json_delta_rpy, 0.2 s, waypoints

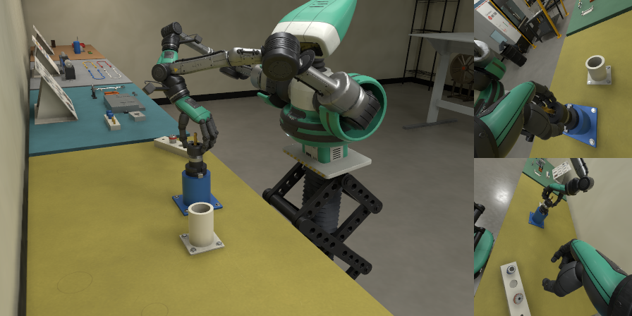R 430 -342 1121, 1 0 -100, 43 90 1, 25, tips 16 19 124, 15 74 126, 6 44 74, -10 41 66, -21 39 60. L 493 71 1046, 1 0 -100, 63 -78 1, 47, tips 15 -15 124, 21 -77 126, 4 -77 125, -12 -78 122, -27 -80 110. Base. Camera 851 1095 1443, -40 -84 -37, -91 42 2

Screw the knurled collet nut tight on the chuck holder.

{"right": {"grip": 0.25, "thumb": {"thumb_x": 0.1, "thumb_y": 0.6, "thumb_z": 0.0}, "index": {"index_x": -0.1, "index_y": -0.9, "index_z": 0.0}, "middle": {"middle_x": 0.0, "middle_y": 0.1, "middle_z": 0.2}, "ring": {"ring_x": 0.0, "ring_y": 0.1, "ring_z": 0.0}, "little": {"little_x": 0.5, "little_y": 0.5, "little_z": -0.4}}, "left": {"position": {"x": 0.1, "y": -0.2, "z": -0.4}, "rotation": {"roll": -0.2, "pitch": 0.7, "yaw": -2.0}, "grip": 0.32, "thumb": {"thumb_x": 1.0, "thumb_y": -9.0, "thumb_z": -1.0}, "index": {"index_x": 0.0, "index_y": 3.0, "index_z": -1.0}, "middle": {"middle_x": 0.0, "middle_y": 0.0, "middle_z": -1.0}, "ring": {"ring_x": 0.0, "ring_y": 4.0, "ring_z": 0.0}, "little": {"little_x": 0.0, "little_y": 4.0, "little_z": 0.0}}}
